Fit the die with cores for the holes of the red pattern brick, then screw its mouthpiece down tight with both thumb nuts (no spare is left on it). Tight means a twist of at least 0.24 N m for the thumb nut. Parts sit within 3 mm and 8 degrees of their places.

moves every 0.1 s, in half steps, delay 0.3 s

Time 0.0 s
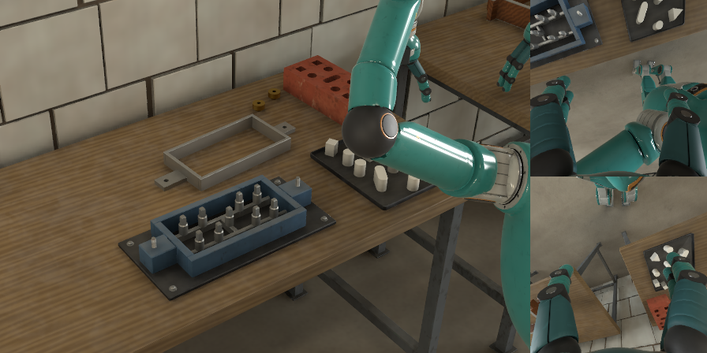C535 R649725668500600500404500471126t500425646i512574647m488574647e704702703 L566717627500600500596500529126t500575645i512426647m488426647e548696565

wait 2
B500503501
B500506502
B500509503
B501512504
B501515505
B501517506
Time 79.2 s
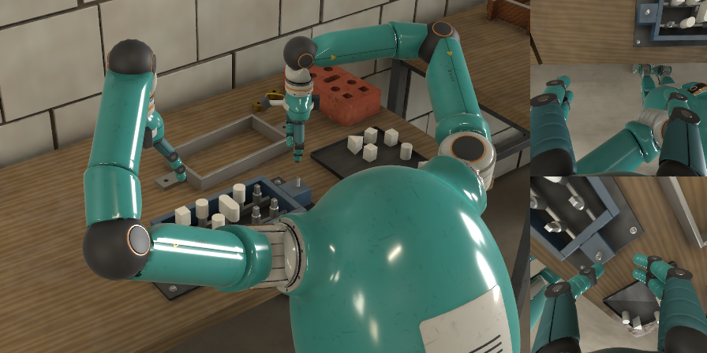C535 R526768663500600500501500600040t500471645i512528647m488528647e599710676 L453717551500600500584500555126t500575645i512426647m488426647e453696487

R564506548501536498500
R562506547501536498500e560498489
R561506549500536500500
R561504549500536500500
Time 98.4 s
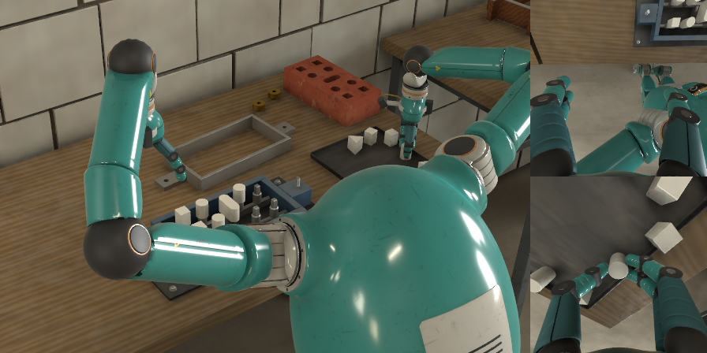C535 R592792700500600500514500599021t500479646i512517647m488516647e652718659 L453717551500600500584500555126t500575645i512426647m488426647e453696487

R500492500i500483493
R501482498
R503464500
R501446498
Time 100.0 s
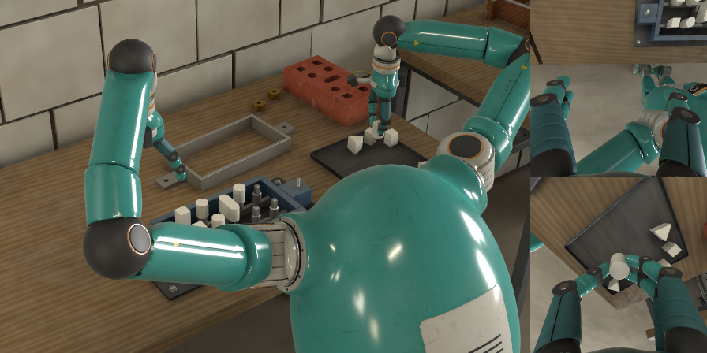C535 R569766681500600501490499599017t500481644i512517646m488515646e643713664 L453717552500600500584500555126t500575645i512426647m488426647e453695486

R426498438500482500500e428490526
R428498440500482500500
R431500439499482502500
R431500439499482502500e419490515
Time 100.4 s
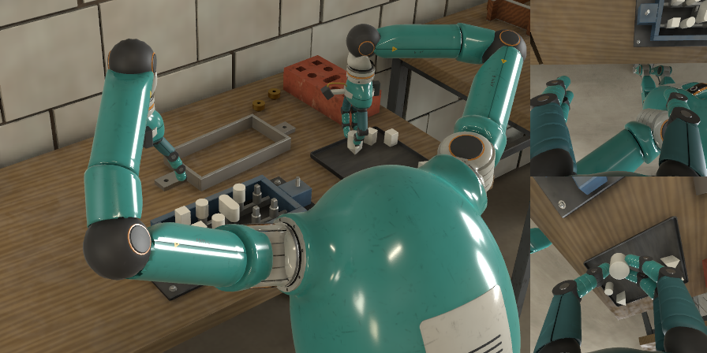C535 R551765667500600501475499597017t500482644i512517646m488515646e626711672 L453717552500600500584500555126t500575645i512426647m488426647e453696487

R431500442500482500500 Le500500500
R428498442500480500500e411490503
R431500439498480499500
R429492438499482502500
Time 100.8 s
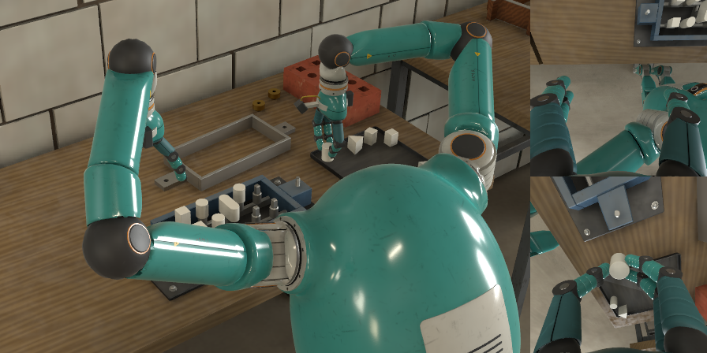C535 R538764655500600501463499593017t500482644i512517646m488515646e613709675 L453717551500600500584500555126t500575645i512426647m488426647e453695486

R426496438499482502500
R425498440500482500500e407490479
R426500438500484500500
R429506441500486503500
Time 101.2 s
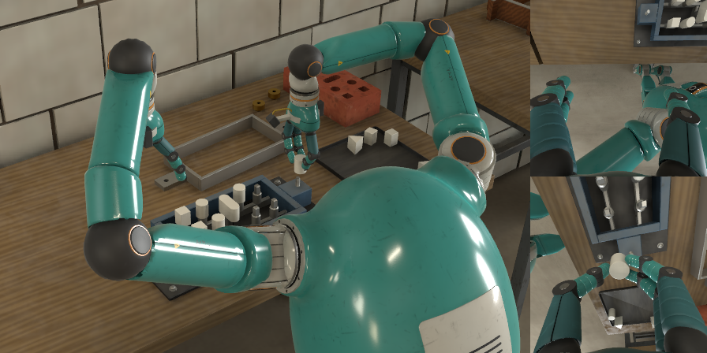C535 R523764642500600500451500587017t500482644i512517646m488515646e592708675 L453717551500600500584500555126t500575645i512426647m488426647e454696487

R439518448500490503500
R451528458
R469536475
R485534490
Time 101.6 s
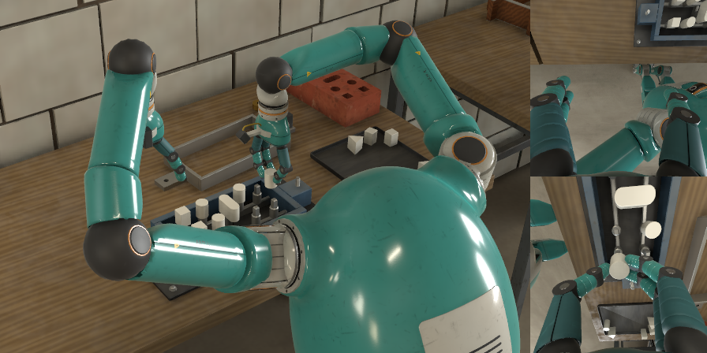C535 R506766628500600500440500580017t500482644i512516646m488514646e569708668 L453717551500600500584500555126t500575645i512426647m488426647e454696487

R494522498
R498510499
hold
hold
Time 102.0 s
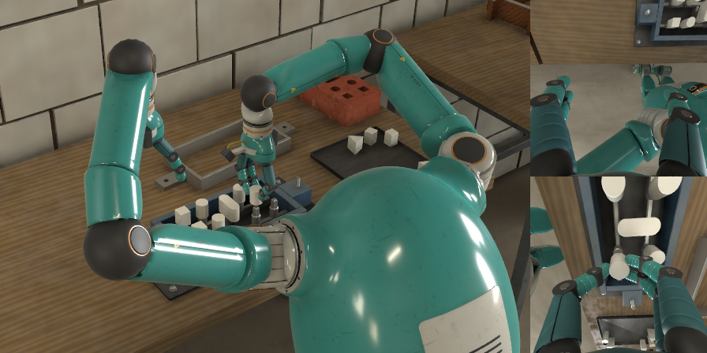C535 R501772624500600500440500580017t500482644i512516646m488514646e563710666 L453717551500600500584500555126t500575645i512426647m488426647e454696487

hold
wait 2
R503500500499500502500
R503502500499500504500
R501504498501500506500
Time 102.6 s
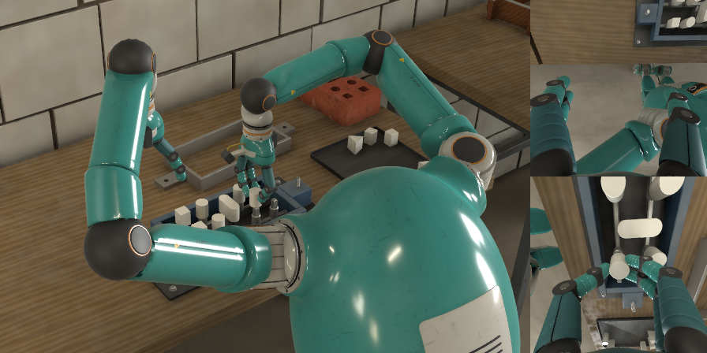C535 R501773624500600500440500580017t500482644i512516646m488514646e563711667 L453717551500600500584500555126t500575645i512426647m488426647e454696487

hold
R501504498
R502508501
R502510501
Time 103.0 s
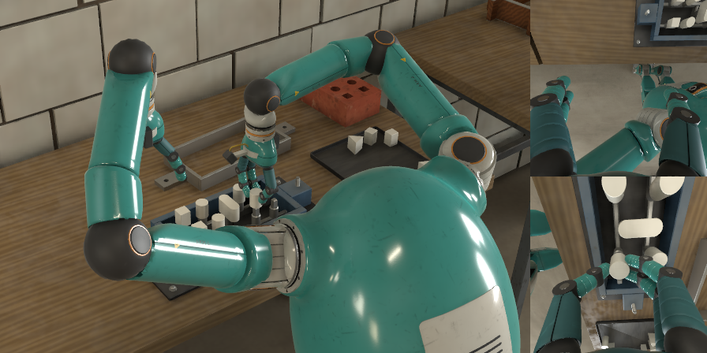C535 R501773624497600500440498580017t500482644i512516646m488514646e564712667 L453717552500600500584500555126t500575645i512426647m488426647e454696487

R500512500
R500512500e500500500
R500512500
R500510500
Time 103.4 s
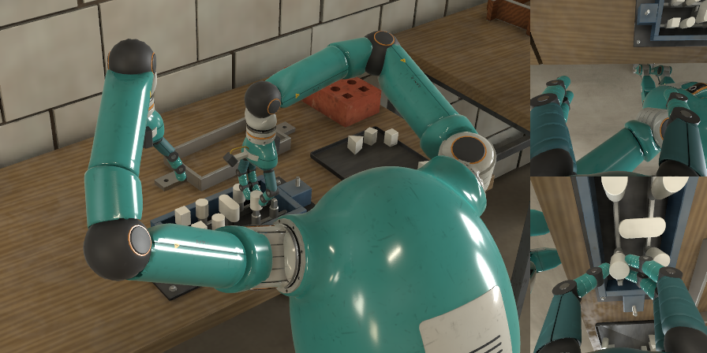C535 R502775624497600500440498580017t500482644i512516646m488514646e564712668 L453717552500600500584500555126t500575645i512426647m488426647e454696487

R501512498
R500510500
R500510500
R500508500
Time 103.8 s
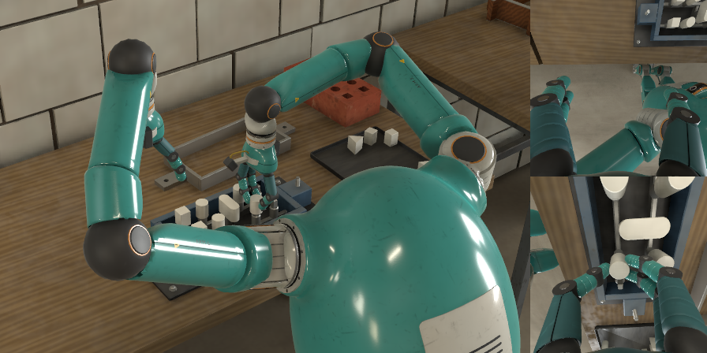C535 R502778624497600500440498580017t500482644i512516646m488514646e564713668 L453717551500600500584500555126t500575645i512426647m488426647e454696487

hold
hold
Rt500515494i500487495m500490496
Rt500505499i500495499m500496499
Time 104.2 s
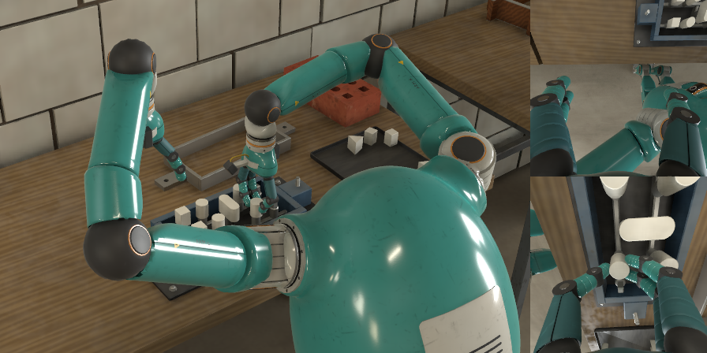C535 R502779624497600500440498580018t500481645i512517647m488515646e563714668 L453717551500600500584500555126t500575645i512426647m488426647e454696487

Rt500499500i500501500m500501500
Rt500498500i500502500m500502500
Rt500497500i500503500m500503500
Rt500496500i500504500m500504500
Rt500494500i500507500m500508500
Rt500497501i500505500
hold
Rt500499501m500502501
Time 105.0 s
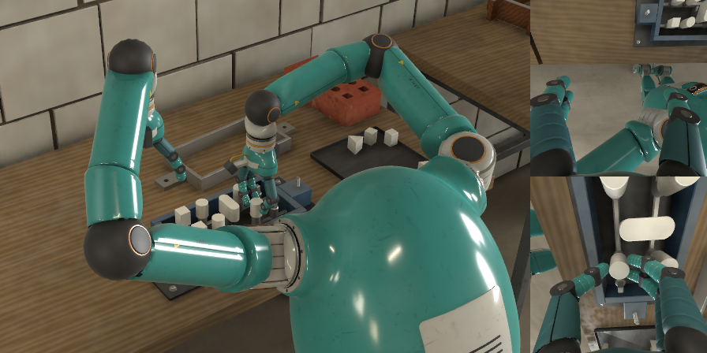C535 R502779624497600500440498580024t500477645i512520647m488518646e563714668 L453717551500600500584500555126t500575645i512426647m488426647e454696487

R500498500t500499500
R500492500500500497500
R500484500499500494500
R502468501
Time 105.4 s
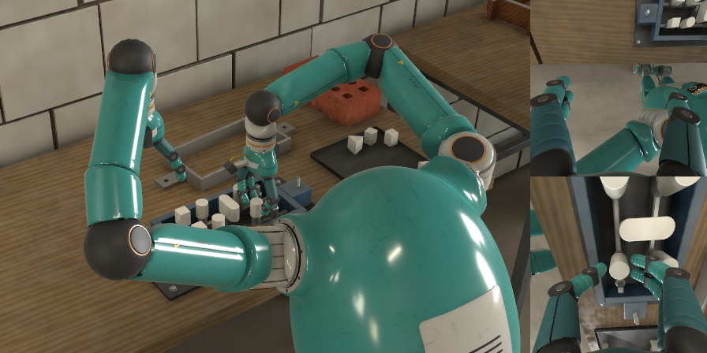C535 R502779624497600500440498580034t500474646i512525647m488525646e563714668 L453717551500600500584500555126t500575645i512426647m488426647e454696487

R505454507
R523454532501498498500
R540462555
R552480570500496500500e574492529
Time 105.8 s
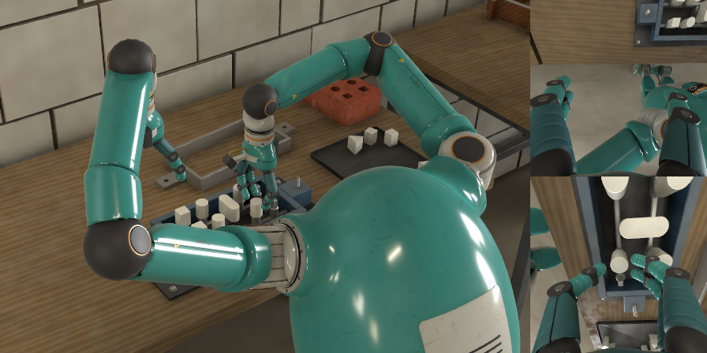C535 R502774624499600500440500580035t500473646i512525647m488525647e563712667 L453717551500600500584500555126t500575645i512426647m488426647e454696487

R556496573500494500500
R555502575500492500500
R557508576500492497500
R557500576500492500500
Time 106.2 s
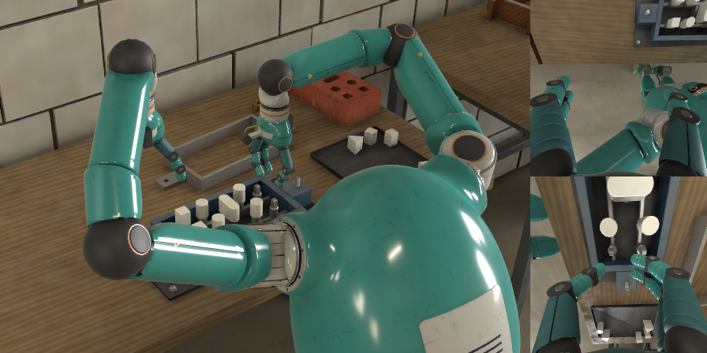C535 R511767636499600501438499579035t500473646i512525647m488525647e574709671 L453717551500600500584500555126t500575645i512426647m488426647e453696486

R557500576500494500500
R555502575501494498500e573504505
R554504574501492498500
R555502572500492500500
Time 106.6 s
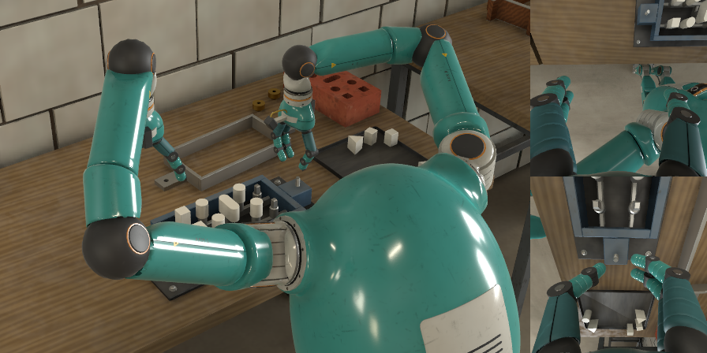C535 R523768653499600500434500575035t500473646i512525647m488525647e592712676 L453717552500600500584500555126t500575645i512426647m488426647e453695486

R556502571500494500500
R558504572501494498500
R556504573501492498500
R554504574500492500500e550502489
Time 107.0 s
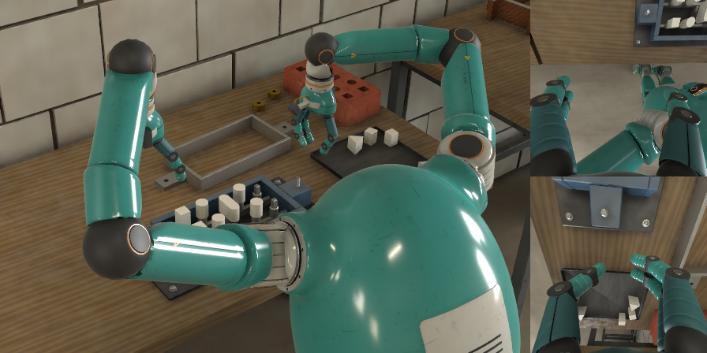C535 R537769670499600500430500571035t500473646i512525647m488525647e611714677 L453717551500600500584500555126t500575645i512426647m488426647e453695486

R552502575500494500500
R554502577501494498500
R554500577501494498500
R554506577500492500500
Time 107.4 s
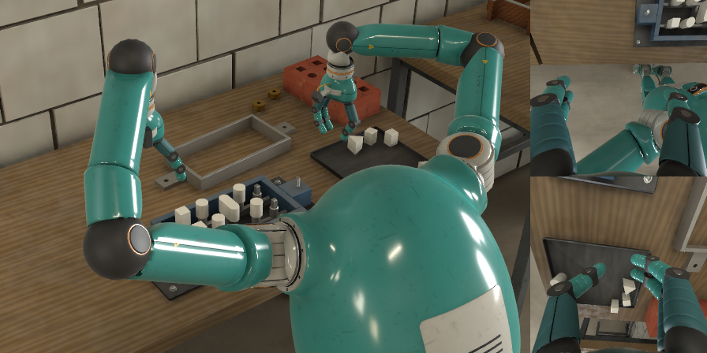C535 R547770685500600500426500567035t500473646i512525647m488525647e620715675 L453717552500600500584500555126t500575645i512426647m488426647e453696486

R556508578500492500500
R556514573500494500500
R553518568503494500500e518504494
R540524550
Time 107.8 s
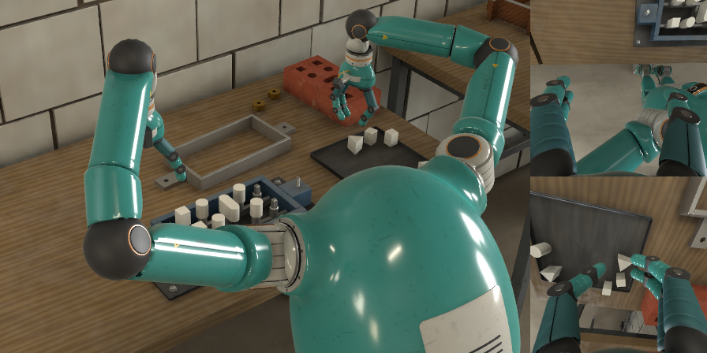C535 R561771703500600499422500563035t500473646i512525647m488525647e628718673 L453717551500600500584500555126t500575645i512426647m488426647e454696487

R523526532
R515530520e502522504
R512532517500500500500e504546508 Le498498499
R510534510e505550507
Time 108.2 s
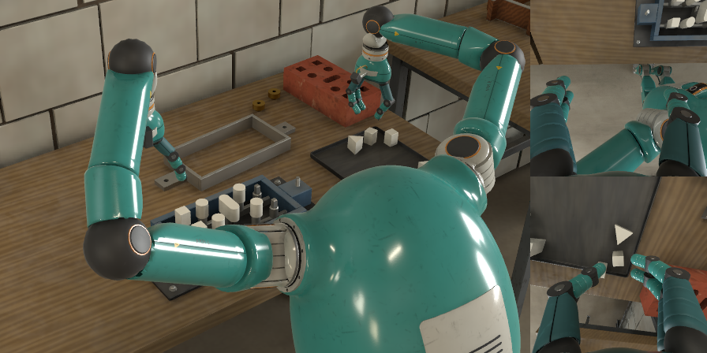C535 R569775714500600500421500561035t500473646i512525647m488525647e631719672 L453717551500600500584500555126t500575645i512426647m488426647e454696487

R506530505
R503530500
R500508500
hold
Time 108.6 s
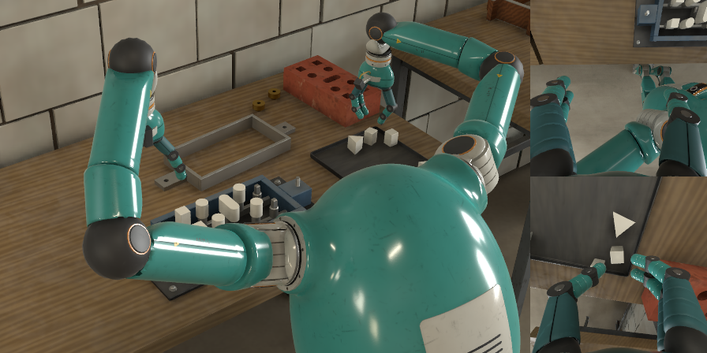C535 R571781717500600500421500561035t500473646i512525647m488525647e632726673 L453717551500600500584500555126t500575645i512426647m488426647e453695486

R500500500
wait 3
R500504500t500499500i500502500m500502500
R500508500
R498516499
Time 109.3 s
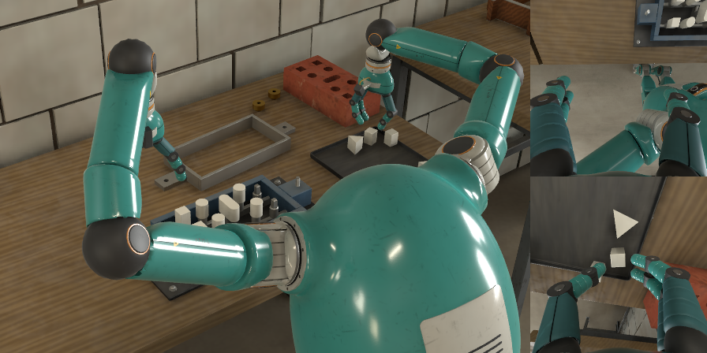C535 R571784717500600500421500561035t500473646i512525647m488525647e632728673 L453717552500600500584500555126t500575645i512426647m488426647e453695486

R497522497
R500528497
R501528498
R500522500
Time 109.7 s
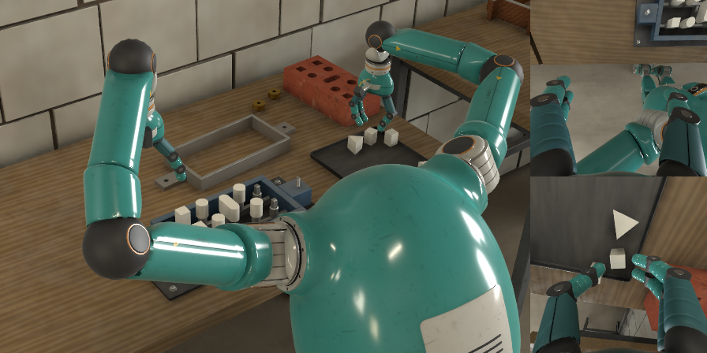C535 R571786717500600500421500561037t500472646i512527647m488527647e632728674 L453717551500600500584500555126t500575645i512426647m488426647e453695486

R500516500
R500508500
R499504502500502500500
hold
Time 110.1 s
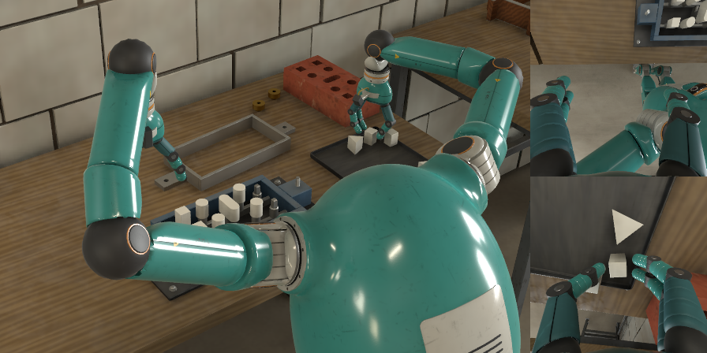C535 R571791717500600500420500561037t500472646i512527647m488527647e632730674 L453717551500600500584500555126t500575645i512426647m488426647e453695486

R502500501
hold
hold
Rt500505500i500495500m500495500
